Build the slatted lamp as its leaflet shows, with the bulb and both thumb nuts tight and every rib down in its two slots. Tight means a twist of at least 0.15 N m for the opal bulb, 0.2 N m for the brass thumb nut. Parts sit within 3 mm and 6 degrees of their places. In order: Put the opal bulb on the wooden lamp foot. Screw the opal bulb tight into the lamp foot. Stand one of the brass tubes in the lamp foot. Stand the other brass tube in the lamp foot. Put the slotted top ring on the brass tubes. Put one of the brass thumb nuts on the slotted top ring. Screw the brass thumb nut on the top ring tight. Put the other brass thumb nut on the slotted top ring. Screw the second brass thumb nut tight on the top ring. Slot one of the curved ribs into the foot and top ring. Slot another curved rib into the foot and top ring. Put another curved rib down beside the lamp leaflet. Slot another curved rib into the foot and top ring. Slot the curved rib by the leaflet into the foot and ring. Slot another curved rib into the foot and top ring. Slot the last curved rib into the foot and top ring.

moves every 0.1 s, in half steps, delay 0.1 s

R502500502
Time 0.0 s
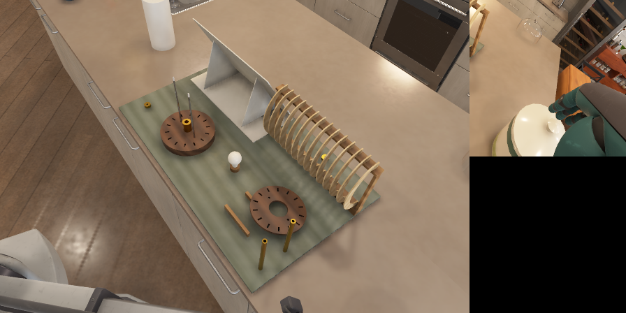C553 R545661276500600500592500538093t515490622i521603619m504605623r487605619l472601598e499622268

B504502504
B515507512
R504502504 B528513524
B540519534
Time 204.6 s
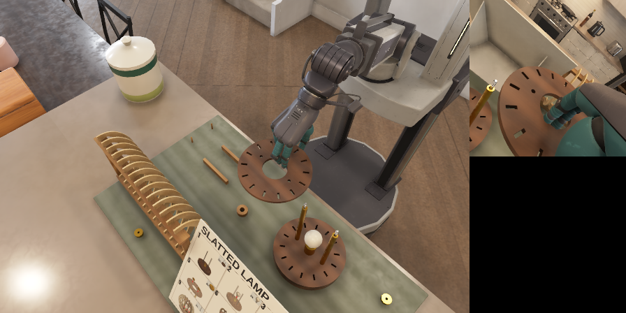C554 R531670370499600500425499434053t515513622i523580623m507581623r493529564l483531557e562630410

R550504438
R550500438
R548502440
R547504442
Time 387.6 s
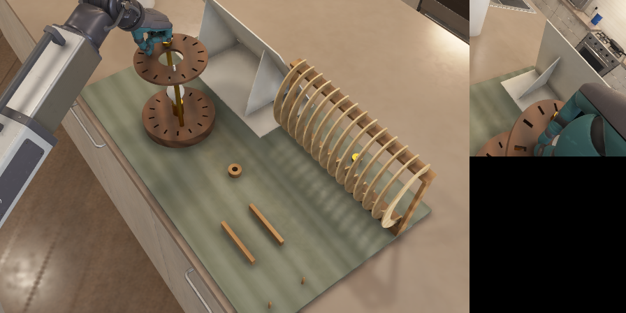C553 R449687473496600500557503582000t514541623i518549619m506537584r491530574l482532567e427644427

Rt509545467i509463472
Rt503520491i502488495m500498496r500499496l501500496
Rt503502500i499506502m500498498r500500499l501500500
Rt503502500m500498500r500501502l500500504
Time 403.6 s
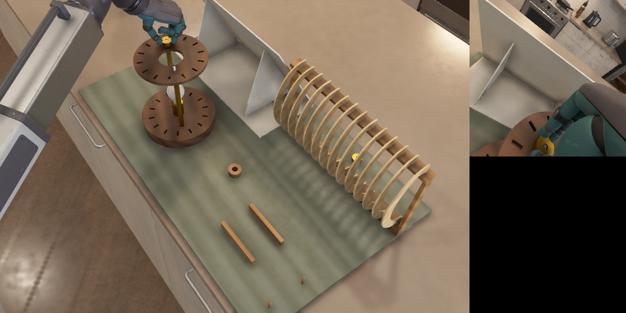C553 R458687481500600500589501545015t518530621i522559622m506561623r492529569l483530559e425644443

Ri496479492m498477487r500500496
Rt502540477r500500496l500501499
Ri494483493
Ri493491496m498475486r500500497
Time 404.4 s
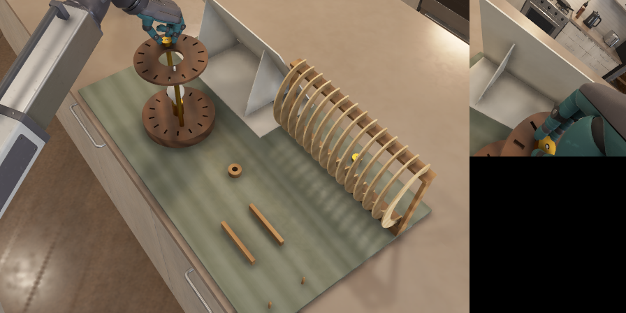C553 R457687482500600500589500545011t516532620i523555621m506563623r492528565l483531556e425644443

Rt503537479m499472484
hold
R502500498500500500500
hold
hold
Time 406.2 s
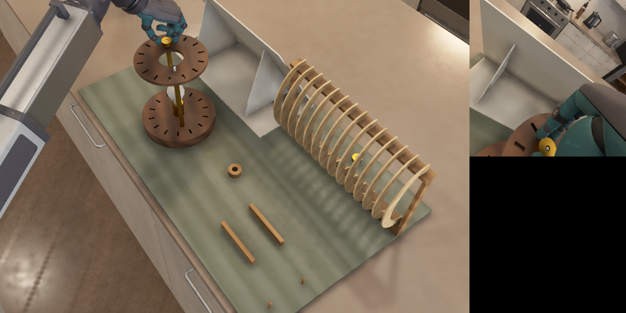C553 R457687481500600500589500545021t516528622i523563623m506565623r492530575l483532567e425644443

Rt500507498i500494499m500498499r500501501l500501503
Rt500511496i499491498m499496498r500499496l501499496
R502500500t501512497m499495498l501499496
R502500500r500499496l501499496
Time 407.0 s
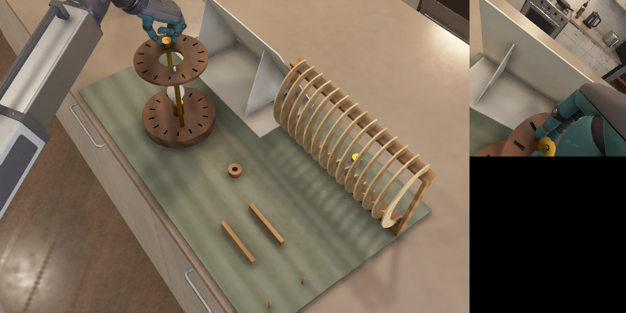C553 R457687482500600500589500545016t515530621i523558622m506564623r492529572l483531562e425644444

R502500500t500502500i500499500m500499500r500500501l500500501
Rt500499500i500501500m500501500r500501502
Ri500502500
Rt500499500i500502500m500501500l500500502
Ri500502500m500501500l500500501
Rt500498500i500502500m500502500
hold
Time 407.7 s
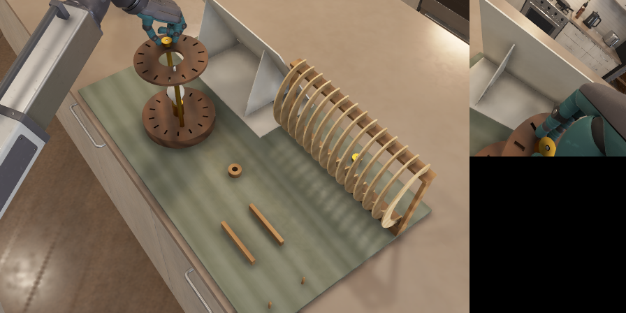C553 R457687482500600500589500545021t515528622i524561622m506566623r492530573l483530564e425644444

Ri500503500r500500501l500500501
Ri500505500m500501500r500500502l500501503
Ri500505501m500501500r500501503l499502504
Ri500504501r500501503l499501505
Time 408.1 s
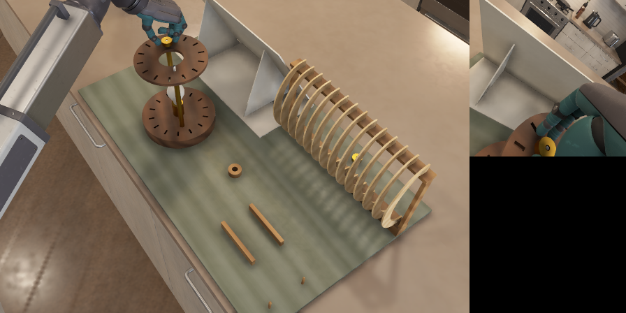C553 R457687482500600500589500545024t515526622i524564622m506568623r492530575l483531565e425644444

Ri500503500l500501502
Rl500501502
Ri500501500r500500501l500501502
hold
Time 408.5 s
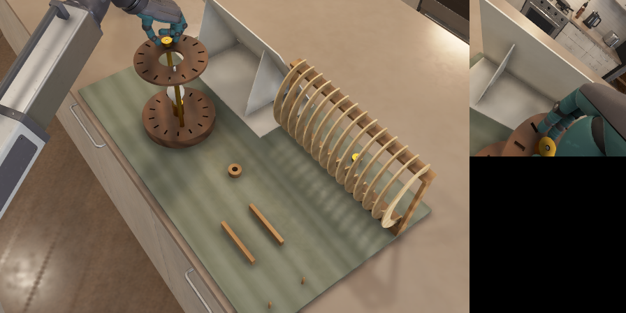C553 R457687482500600500589500545027t515526622i524568623m506568623r492531578l482532570e425644444

hold
hold
R506500494
R508500492
R506500492
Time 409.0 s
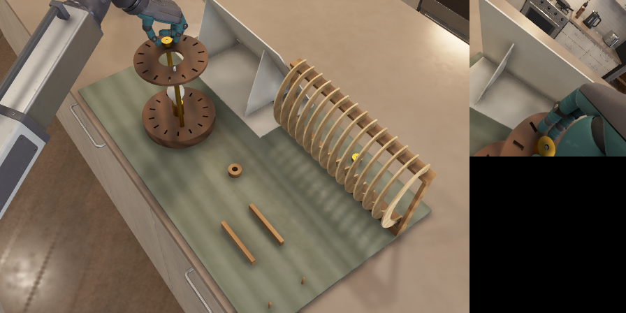C553 R458687481500600500589500545027t515526622i524568623m506568623r492531578l482532570e425644443

R504500494
hold
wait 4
Rt500503500i500495500m500496500
Rt500505500i500494500m500495500
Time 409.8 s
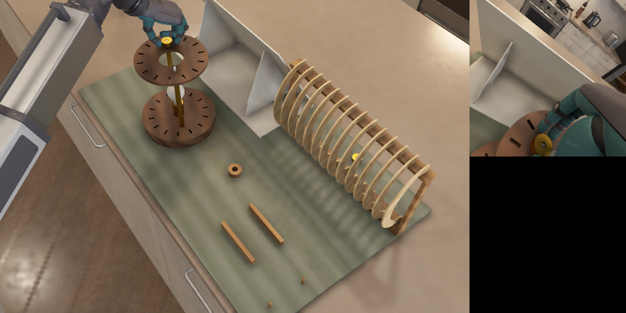C553 R458687480500600500589500545026t515526622i524567623m506567623r492531578l482532570e425644442

Rt500501500i500496500m500497500
Rt501510497i499496499m500497498r500500498l501500499
Rt502521492i498491497m500492496r500499496l501499496
Rt501516494i499494498m500495497
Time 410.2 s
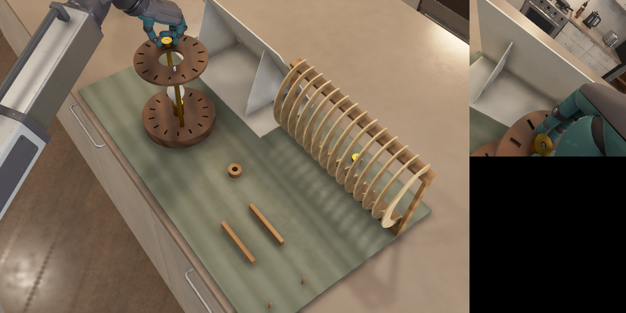C553 R458687480500600500589500545020t516528622i523563623m506563622r492531578l482532569e425644442

Rt502520492i499492497m500493497r500499496l501499496
Rt502525490i499488497m499490496r500499496l501500496
Rt503530486i498485495m499487494r500499496
Rt503534482i497483494m499485492r500499496l501500496
Rt503535482i497483494m500485493r500499496l501500496
Rt503532484i498485495m500487494r500499496
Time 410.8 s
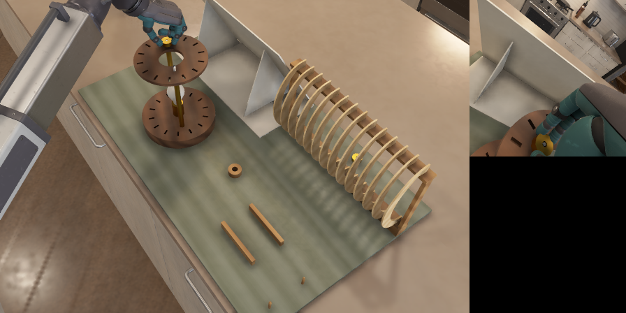C553 R458687480500600500589500545016t516531621i523561622m505562621r492529571l483531562e425644442

Rt502530485m500488494r500499496l500500496
Rt502527488i498488496m499489495r500500496
Rt501522491i498490497m500492497r500500496
R506498500500502500500t500518493i498492498m500494497r500500497
R506500500500506500500t499516494i499493498m500495498r500500497
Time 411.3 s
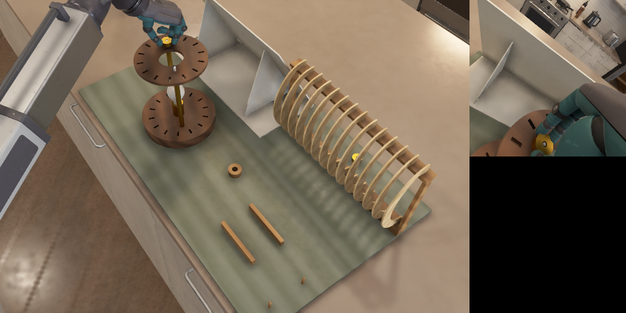C553 R458687480500600500589500545017t516530621i524562622m506562621r492529565l483531557e425644443

R504500500500508500500t499515494i499494498
R504500500500510500500t500518494i499493498m500494498
R506500498500510500500t501523491i498490497m500491496
R506498498500510502500t503528487i498487496m500488494
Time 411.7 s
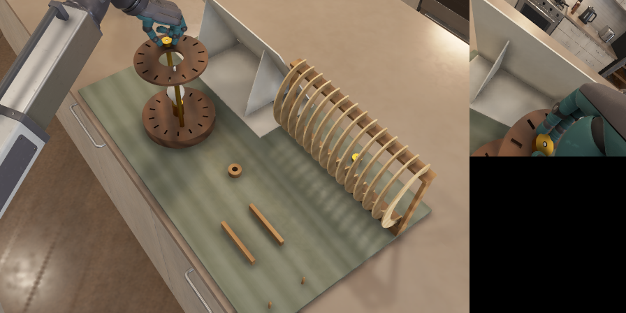C553 R457687480500600500592500540017t515530621i524562622m506563622r492529564l483531556e424644444

R506500498500510502500t503529486i498487496m499487494
R506500498500510500500t503530486i498485496m499485494
R504500498500510500500
R506500498500510500500
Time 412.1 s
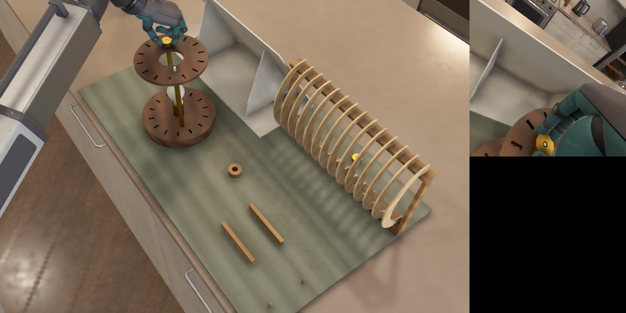C553 R457687480499600500594501533016t514531621i524561622m506563622r492529564l483531556e424644446

R506500498500510500500t504527488i497488496m500487494
R504500498500510500500t504523491i498491497m500490496
R504500498500508500500t503518493i498494498m500493497
Rt504515495i499495499m499494498
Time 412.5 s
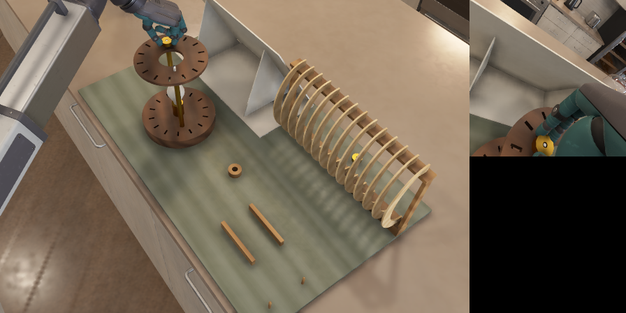C553 R458687481499600500596500527017t513530621i524561622m506563622r492529564l483531556e423644447

Rt504513496i499496499m499494498
Rt504515495i499494498m499492497
Rt504518494i499493498m500491497
Rt505521492i498491498m500490496
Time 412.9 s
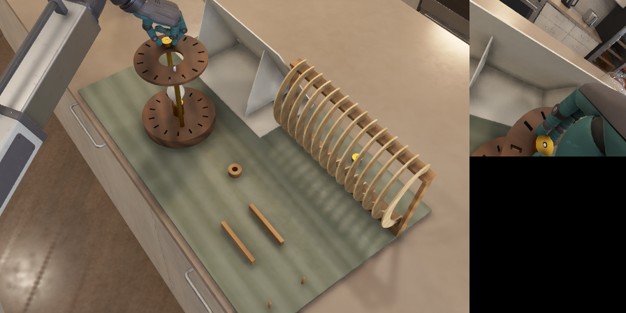C553 R458687481500600500596500526017t514530621i524561622m506563622r492529564l483531556e423644447

Rt505524490i498490497m500488495
Rt505525490
Rt505524491i498489497
R504500498500506500500t505523491i498490497
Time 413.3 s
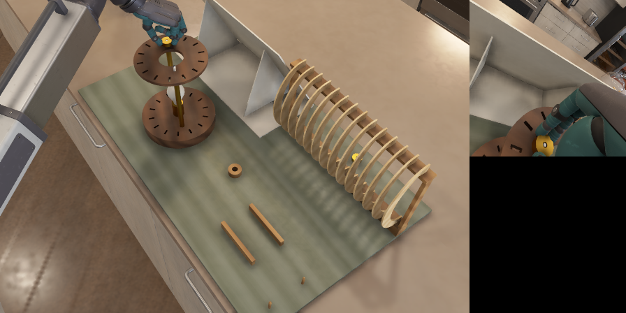C553 R458687481500600500596500526017t514530621i524560622m506563622r492529564l483531556e423644447

R504500498500514500500
R504500498500518500500t505522492i498491498m499489496
R504500498500520500500t506520493i498492498m499490496
R504500498500520500500
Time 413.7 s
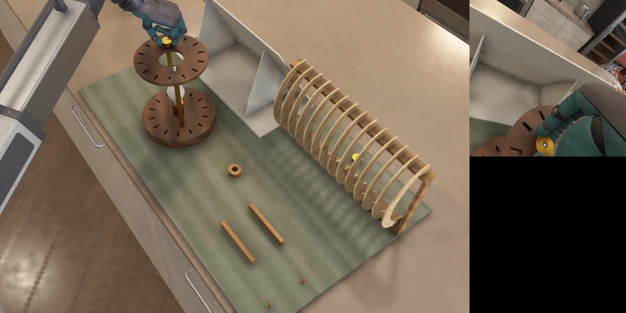C553 R458687481500600500599500516017t513530621i524560622m506563622r492529564l483531556e422644450

R504500498500520502500t507517494i499494498m500491497
R502500498500520502500t507514496i499496499m500493498
R502498498500520500500t507512497i499498499m500494498
R502500498498520500500t507510498i499499500m499495498
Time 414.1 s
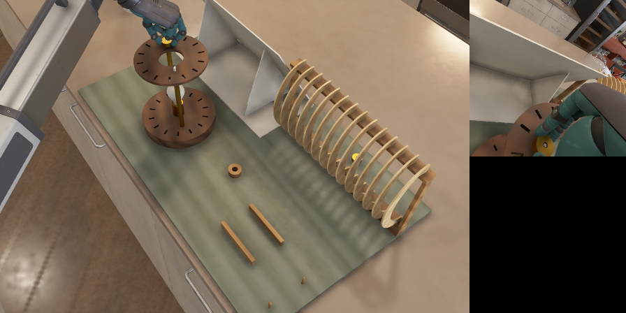C553 R458687481499600501600501502017t514530622i524560622m506564623r492529564l483531556e422644453

R504500498498520500500t506508498
R504500498500520500500t504507498m500496498r500501499l501500502
R502500498500520500500t504507498m500496498r500501500l501500503
R502500498500520500500r499501501
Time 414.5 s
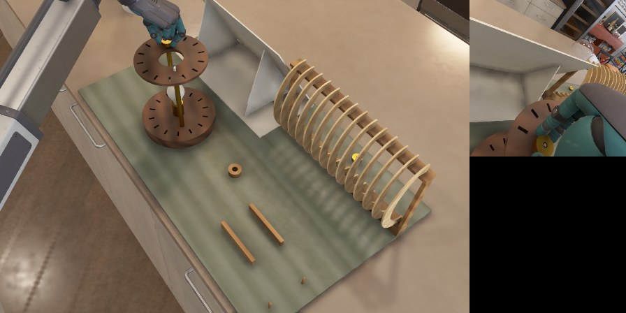C553 R458687481500600500599500486019t515529622i524562623m506564622r492529565l483531557e422643457

R504500500500520500500t505511497i499496499m500494498r499500500
R504500500500520500500t504514496i498494499m500493498r499500498l500500501
R504500500500520500500t503516495i498493499m500493498
R502498498500514500500t500516494i498493498m499492497r500500497l500500499
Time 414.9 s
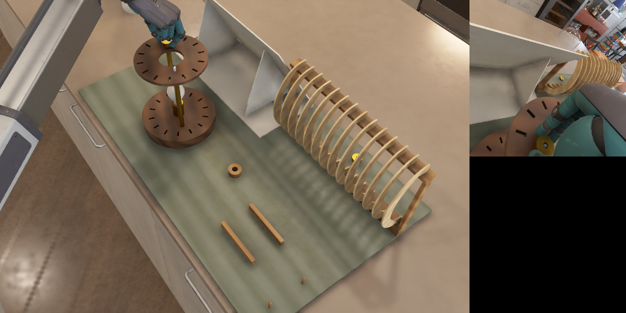C553 R458687481500600501596500474016t518530622i523561623m506563622r492529565l483531558e422643461

Rt500515495
R502500498500502502500t500513495i499495498m500493497
Rt500514495i499494499m500492497
Rt500516494i499493498m500491496
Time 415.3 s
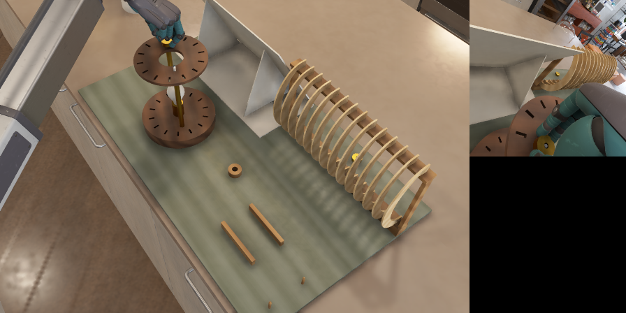C553 R458687481499600500596501471016t517531622i523561622m506563622r492529564l483531557e422643462

Rt501519493i499491498m500490496
hold
Rt500518493i499492498
Rt500517494i499493498
Rt500522491i498491497m499488495
Rt500524490i498489497m499487494
Rt501528487i498487496m499485493
Rt501530485i498485495m499483492
Rt501529486i498486495m499484492
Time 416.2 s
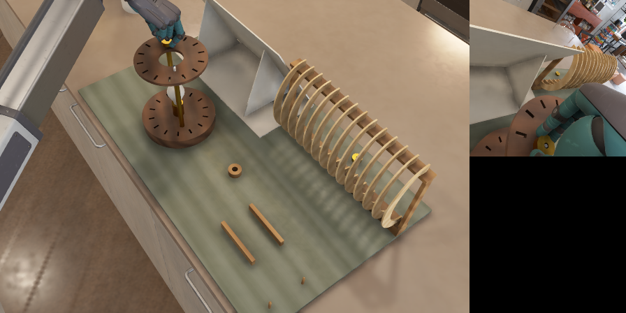C553 R458687481499600500596501471014t517532621i524560622m505563622r492529564l483531557e422643462

R502498496t501528487i498487496m500485493
Rt500526488i498488496
R504498494500504500500t500524490i498490497m500486494
R504498494502510500500t499522490i498491497m499488495
R504496492502512500500t499521491i498492498
R506494490502514502500t499520492i498493498m499489495
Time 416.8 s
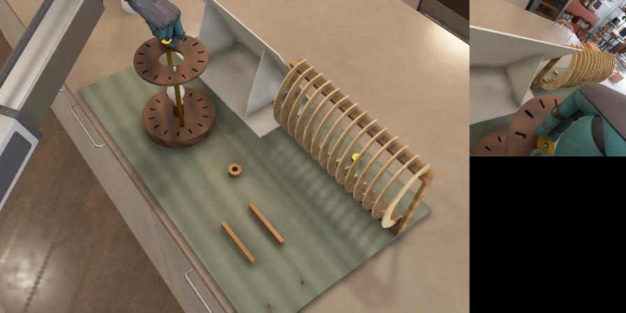C553 R458687481499600501594501467015t517531622i524560622m506563622r492529564l483531557e423643463

R504494488502514502500
R502494488502512500500
R498494488500508500500m500489496
R494494490t501522491m500488495
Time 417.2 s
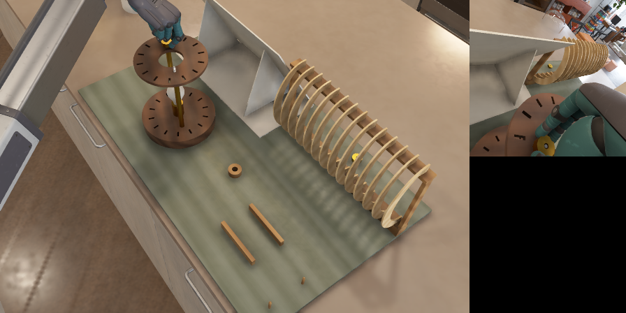C553 R458687479499600503591502458016t515530622i524559622m506563622r492529564l483531557e423642463

R492496492500502502500t501524490i498493498
R490498492i498492498m499487494
R490498490
R490498490
